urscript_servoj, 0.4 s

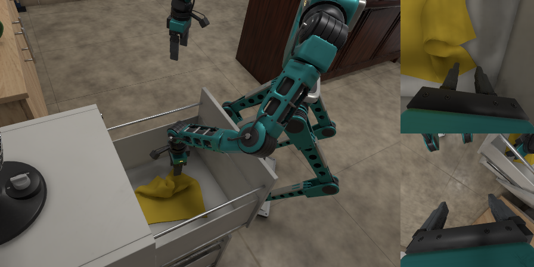R joints 92 0 -101 71 -84 80 -109, 469 62 750, 0 0 -100, 0 100 0, 94. L joints 15 41 -46 73 46 -62 -123, 367 337 412, 0 0 -100, 58 -82 0, 38. Torso joints 31. Camera 195 942 1326, 11 -66 -74, -95 -28 11
servoj([1.6061, -0.0040, -1.7596, 1.2399, -1.4743, 1.4041, -1.9087]) # right
rq_move(0) # right
servoj([0.2690, 0.7182, -0.8012, 1.2673, 0.8011, -1.0761, -2.1517]) # left
rq_move(152) # left
set_torso([0.031])

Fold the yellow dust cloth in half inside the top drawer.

servoj([0.2844, 0.6682, -0.8171, 1.1625, 0.7985, -1.0234, -2.2063]) # left
